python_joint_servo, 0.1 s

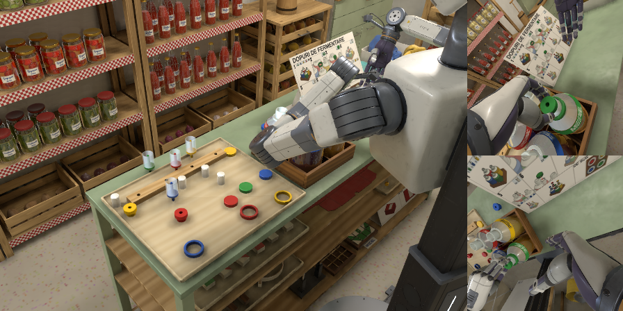R joints 72 41 -66 61 -73 98 -115, 575 -223 270, -57 75 -34, 37 -13 -92, 96, tips 15 -12 123, 21 106 124, 4 106 125, -13 107 122, -28 104 102. L joints 44 15 -57 114 21 -93 47, 492 -34 211, 2 -4 -100, -94 34 -3, 30, tips 15 -22 124, 23 -69 125, 6 -66 125, -10 -43 56, -22 -41 51. Torso joints 768. Base. Camera -549 753 963, 74 -30 -61, -37 -93 0
right.servo_j([1.256, 0.722, -1.150, 1.067, -1.272, 1.709, -2.009])
right.gripper.move(0.096)
right.move_thumb(0.015, -0.012, 0.123)
right.move_index(0.021, 0.106, 0.124)
right.move_middle(0.004, 0.106, 0.125)
right.move_ring(-0.013, 0.107, 0.122)
right.move_little(-0.028, 0.104, 0.102)
left.servo_j([0.770, 0.254, -0.994, 1.987, 0.375, -1.629, 0.821])
left.gripper.move(0.030)
left.move_thumb(0.015, -0.022, 0.124)
left.move_index(0.023, -0.069, 0.125)
left.move_middle(0.006, -0.066, 0.125)
left.move_ring(-0.010, -0.043, 0.056)
left.move_little(-0.022, -0.041, 0.051)
torso.move(0.768)
base.move(0.000, 0.000, 0.000)

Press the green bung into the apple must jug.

right.servo_j([1.258, 0.717, -1.151, 1.055, -1.273, 1.712, -2.015])
left.servo_j([0.758, 0.255, -1.004, 1.972, 0.369, -1.616, 0.822])
left.gripper.move(0.015)
left.move_thumb(0.021, -0.063, 0.107)
left.move_index(0.020, -0.045, 0.117)
left.move_middle(0.005, -0.047, 0.117)
left.move_ring(-0.011, -0.043, 0.056)
left.move_little(-0.021, -0.041, 0.051)
